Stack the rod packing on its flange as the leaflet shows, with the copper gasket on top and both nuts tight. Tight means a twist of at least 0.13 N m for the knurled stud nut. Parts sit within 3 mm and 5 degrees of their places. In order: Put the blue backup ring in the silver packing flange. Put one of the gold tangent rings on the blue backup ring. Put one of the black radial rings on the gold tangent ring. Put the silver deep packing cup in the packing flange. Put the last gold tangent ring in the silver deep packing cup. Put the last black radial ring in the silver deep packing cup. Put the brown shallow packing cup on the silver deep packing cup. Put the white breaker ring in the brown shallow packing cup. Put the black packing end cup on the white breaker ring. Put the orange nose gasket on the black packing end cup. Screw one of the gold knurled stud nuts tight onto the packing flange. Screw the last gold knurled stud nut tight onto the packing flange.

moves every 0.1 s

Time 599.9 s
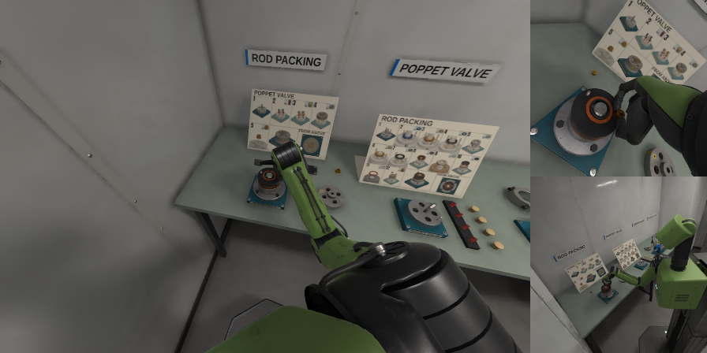C549 R514633369501600501510499599002t511534607i525557608m507544572r490541564e547627295 E474549

Rt508508496i495494496
Rt508508495
Rt507509495i496493496
Rt506509495
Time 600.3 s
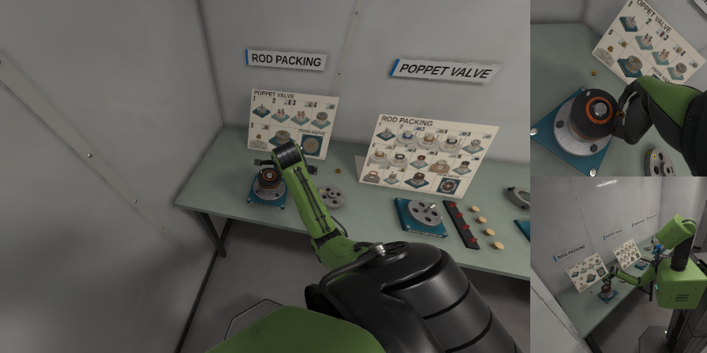C549 R514633369501600501510499599004t517533607i520560609m507544572r490541564e547627295 E474549

hold
Rt501499499i498500499
Rt501498499i498504499
Rt501497499i499505499
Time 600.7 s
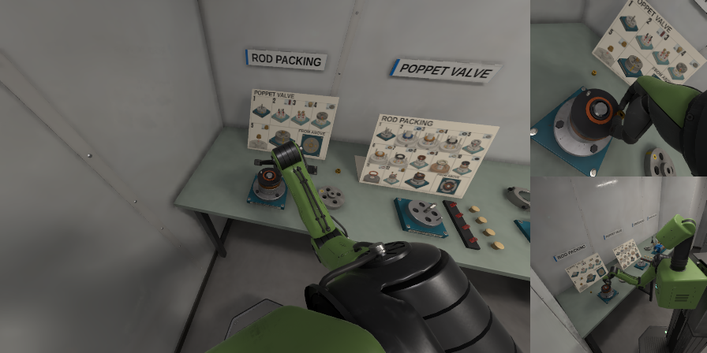C549 R514633369501600501510499599006t519531607i518561608m507544572r490541564e547627295 E474549

Rt498498500i501504500
Rt493499500i506501500
Rt489501500i510498500
R500500500t489503500i510496500
